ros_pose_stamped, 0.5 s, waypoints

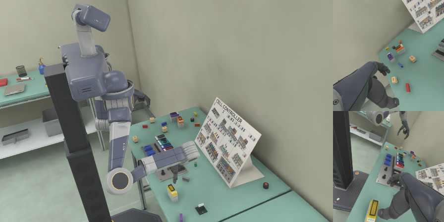R 251 -248 109, -22 4 -98, 18 98 0, 74, tips 15 2 124, 23 91 125, 6 91 126, -10 41 66, -22 39 60. L 308 381 152, 0 0 -100, -100 8 0, 74, tips 15 -2 124, 24 -91 125, 6 -91 125, -10 -40 66, -21 -40 59. Base. Camera -68 -1171 986, 29 82 -49, 92 -38 -9
right_pose: {position: {x: 0.2515, y: -0.2481, z: 0.1086}, orientation: {x: -0.090, y: -0.990, z: -0.011, w: 0.111}}
right_gripper: {position: 0.0742}
right_thumb: {thumb_x: 0.0151, thumb_y: 0.0020, thumb_z: 0.1242}
right_index: {index_x: 0.0235, index_y: 0.0914, index_z: 0.1252}
right_middle: {middle_x: 0.0064, middle_y: 0.0911, middle_z: 0.1255}
right_ring: {ring_x: -0.0098, ring_y: 0.0407, ring_z: 0.0656}
right_little: {little_x: -0.0216, little_y: 0.0394, little_z: 0.0596}
left_pose: {position: {x: 0.3076, y: 0.3811, z: 0.1516}, orientation: {x: 0.677, y: -0.736, z: 0.000, w: 0.001}}
left_gripper: {position: 0.0742}
left_thumb: {thumb_x: 0.0153, thumb_y: -0.0019, thumb_z: 0.1242}
left_index: {index_x: 0.0237, index_y: -0.0911, index_z: 0.1255}
left_middle: {middle_x: 0.0064, middle_y: -0.0909, middle_z: 0.1248}
left_ring: {ring_x: -0.0098, ring_y: -0.0401, ring_z: 0.0660}
left_little: {little_x: -0.0210, little_y: -0.0395, little_z: 0.0590}
base: {forward: 0.0000, left: 0.0000, turn_left: 0.000}

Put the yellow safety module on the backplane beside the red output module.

right_pose: {position: {x: 0.2381, y: -0.2855, z: 0.0946}, orientation: {x: 0.011, y: -0.991, z: 0.000, w: 0.130}}
right_gripper: {position: 0.0744}
right_thumb: {thumb_x: 0.0152, thumb_y: 0.0021, thumb_z: 0.1242}
right_index: {index_x: 0.0235, index_y: 0.0916, index_z: 0.1251}
right_middle: {middle_x: 0.0064, middle_y: 0.0909, middle_z: 0.1256}
right_ring: {ring_x: -0.0098, ring_y: 0.0408, ring_z: 0.0657}
right_little: {little_x: -0.0215, little_y: 0.0394, little_z: 0.0596}
left_pose: {position: {x: 0.3077, y: 0.3811, z: 0.1515}, orientation: {x: 0.677, y: -0.736, z: 0.000, w: 0.001}}
left_gripper: {position: 0.0743}
left_thumb: {thumb_x: 0.0152, thumb_y: -0.0013, thumb_z: 0.1242}
left_index: {index_x: 0.0237, index_y: -0.0913, index_z: 0.1255}
left_middle: {middle_x: 0.0064, middle_y: -0.0911, middle_z: 0.1248}
left_ring: {ring_x: -0.0098, ring_y: -0.0402, ring_z: 0.0652}
left_little: {little_x: -0.0208, little_y: -0.0395, little_z: 0.0592}
base: {forward: 0.0001, left: 0.0000, turn_left: 0.000}
